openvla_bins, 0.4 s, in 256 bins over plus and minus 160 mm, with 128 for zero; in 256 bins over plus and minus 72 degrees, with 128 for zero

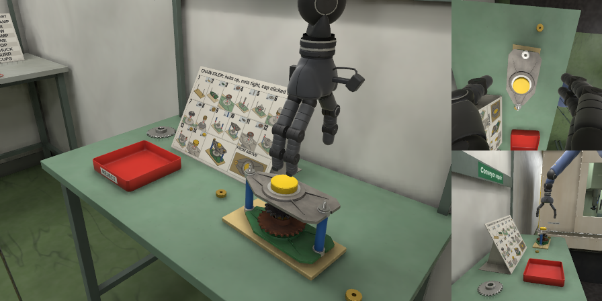R 159 -4 714, 1 90 43, -68 33 -65, 134, tips 0 -79 176, 15 77 178, -15 77 178. Base. Camera 562, 0 -90 -44

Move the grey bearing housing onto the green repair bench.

115 135 157 128 134 131 225 128 128 128 128 128 128 128 128 128 128 128 128
